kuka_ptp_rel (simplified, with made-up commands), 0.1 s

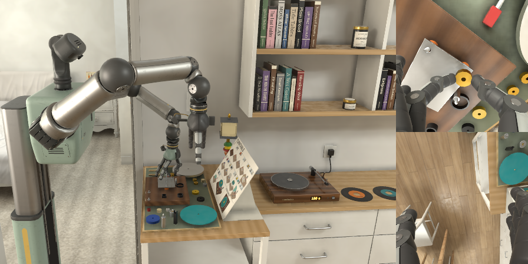R joints 133 25 -121 85 -84 38 51, 571 -198 453, 0 0 -100, 0 100 0, 126, tips 0 -75 145, 23 74 147, 0 74 147, -23 74 147. L joints 89 65 -115 98 -65 -3 -22, 459 416 88, -3 0 -100, 82 58 -3, 19, tips 0 21 145, 23 -82 143, 0 -15 146, -23 -82 142. Torso joints 828. Base. Camera 519 -1475 954, 4 95 -32, 100 -3 2

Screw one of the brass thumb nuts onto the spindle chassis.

L: PTP_REL {A1 -0.04, A2 0.13, A3 -0.02, A4 0.17, A5 0.05, A6 -0.10, A7 0.02}
L: GRIP(4.0)
